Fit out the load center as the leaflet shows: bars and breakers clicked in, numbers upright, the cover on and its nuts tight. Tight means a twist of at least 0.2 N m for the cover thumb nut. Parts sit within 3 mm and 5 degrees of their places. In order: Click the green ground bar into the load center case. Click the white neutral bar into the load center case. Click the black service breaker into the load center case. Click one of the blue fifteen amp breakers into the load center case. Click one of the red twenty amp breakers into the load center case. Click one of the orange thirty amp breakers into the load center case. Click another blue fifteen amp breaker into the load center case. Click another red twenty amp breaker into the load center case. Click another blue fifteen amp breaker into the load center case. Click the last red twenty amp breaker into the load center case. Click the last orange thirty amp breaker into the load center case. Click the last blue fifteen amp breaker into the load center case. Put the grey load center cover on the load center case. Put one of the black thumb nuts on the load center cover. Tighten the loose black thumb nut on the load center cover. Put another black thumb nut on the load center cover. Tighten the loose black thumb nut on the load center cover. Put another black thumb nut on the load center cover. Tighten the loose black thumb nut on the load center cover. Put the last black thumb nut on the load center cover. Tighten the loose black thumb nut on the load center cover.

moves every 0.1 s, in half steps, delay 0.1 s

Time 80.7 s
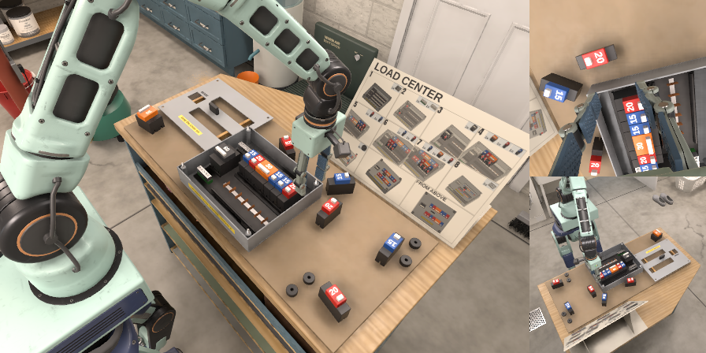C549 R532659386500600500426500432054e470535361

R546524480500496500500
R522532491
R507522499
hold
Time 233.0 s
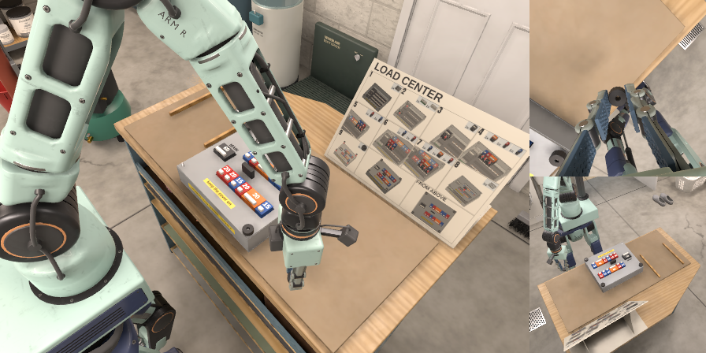C549 R515664333501600501519500402024e463523339

R480416521499418502500
R465440543499404502500
R452468556500398500500
R446488563502396501500
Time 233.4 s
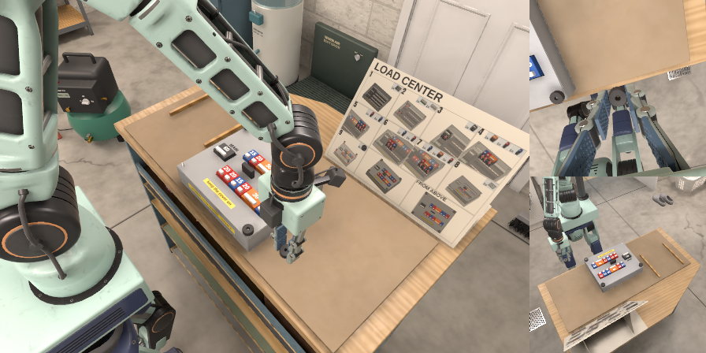C549 R508650341501600500577499436024e449516334

R443498565501398503500
R444500566501400503500
R442500567502398501500
R443500565502398501500
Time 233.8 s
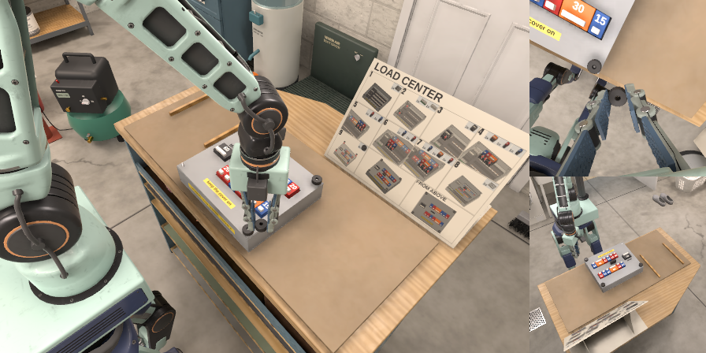C549 R497650354500600500600500499024e444515334

R443500565502396501500
R443500565502398501500
R443500565502398501500
R443500565501398503500
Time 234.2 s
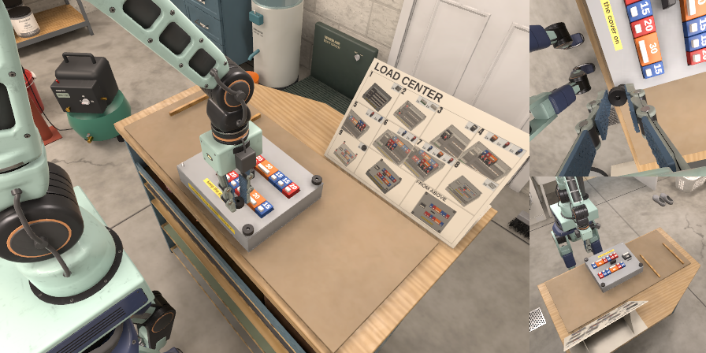C549 R485650368501600500571500570024e439514334

R444500566501400503500
R444500566502400501500
R443500565502398501500
R443500565501398503500
